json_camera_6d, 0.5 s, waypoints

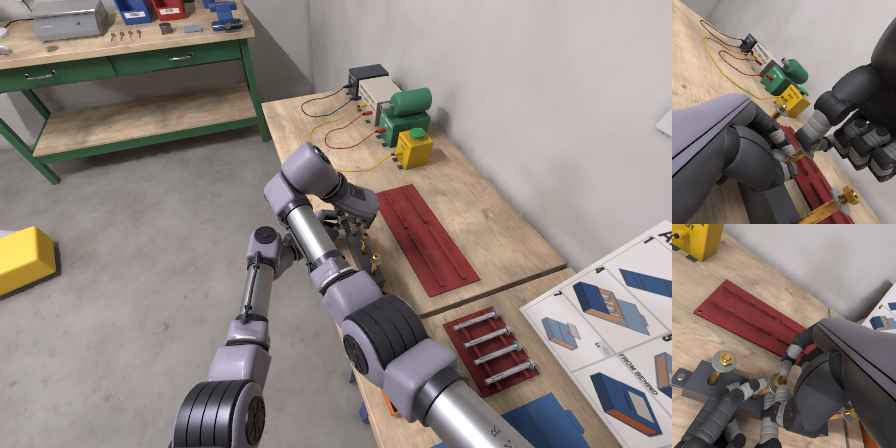R 51 -6 716, 0 62 79, 99 -11 9, 3, tips 16 33 108, 22 58 110, 5 45 62, -12 43 55, -28 40 51. L 41 7 742, 99 8 14, 2 78 -62, 5, tips 15 -37 124, 21 -57 125, 5 -57 125, -12 -43 56, -28 -41 51. Base. Head -16 52. Camera 1457, 0 -62 -78
{"right": {"position": [0.051, -0.006, 0.716], "rotation": [-0.146, -0.777, 0.612, 0.989, -0.113, 0.094], "gripper": 0.003, "thumb": [0.016, 0.033, 0.108], "index": [0.022, 0.058, 0.110], "middle": [0.005, 0.045, 0.062], "ring": [-0.012, 0.043, 0.055], "little": [-0.028, 0.040, 0.051]}, "left": {"position": [0.041, 0.007, 0.742], "rotation": [0.159, -0.617, -0.771, 0.024, 0.783, -0.621], "gripper": 0.005, "thumb": [0.015, -0.037, 0.124], "index": [0.021, -0.057, 0.125], "middle": [0.005, -0.057, 0.125], "ring": [-0.012, -0.043, 0.056], "little": [-0.028, -0.041, 0.051]}, "base": [0.000, 0.000, 0.000], "head": [-0.273, 0.902]}

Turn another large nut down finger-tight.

{"right": {"position": [0.051, -0.004, 0.717], "rotation": [-0.152, -0.776, 0.612, 0.988, -0.117, 0.098], "gripper": 0.014, "thumb": [0.016, 0.026, 0.108], "index": [0.023, 0.067, 0.109], "middle": [0.005, 0.043, 0.068], "ring": [-0.012, 0.041, 0.060], "little": [-0.027, 0.038, 0.055]}, "left": {"position": [0.041, 0.008, 0.742], "rotation": [0.158, -0.617, -0.771, 0.023, 0.783, -0.622], "gripper": 0.000, "thumb": [0.017, -0.053, 0.118], "index": [0.020, -0.047, 0.121], "middle": [0.005, -0.052, 0.123], "ring": [-0.012, -0.043, 0.056], "little": [-0.028, -0.041, 0.051]}, "base": [0.000, 0.000, 0.000], "head": [-0.274, 0.902]}
